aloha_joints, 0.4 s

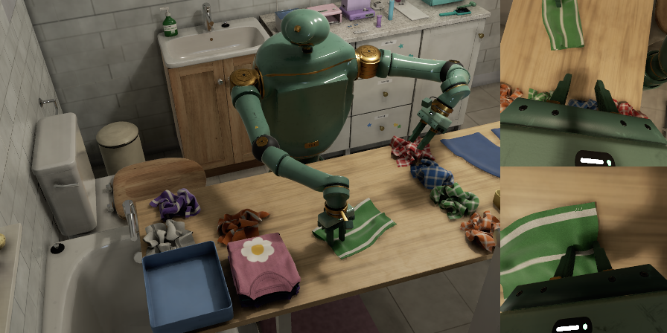R joints 87 7 -72 45 99 -105 53, 663 -103 15, 5 1 -100, 27 -96 0, 34. L joints 86 66 -58 106 142 -98 -21, 496 249 200, 7 -57 -82, -100 0 -8, 45. Torso joints 236. Base. Camera 1736 -585 1243, -77 16 -62, 26 96 -7
[1.495, 1.144, -1.014, 1.854, 2.479, -1.717, -0.367, 0.41, 1.511, 0.118, -1.254, 0.781, 1.733, -1.833, 0.923, 0.30, 0.236, 0.000, 0.000, 0.000]

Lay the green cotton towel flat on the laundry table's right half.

[1.496, 1.143, -1.014, 1.853, 2.479, -1.717, -0.367, 0.41, 1.511, 0.106, -1.253, 0.770, 1.735, -1.835, 0.925, 0.25, 0.235, 0.000, 0.000, 0.000]
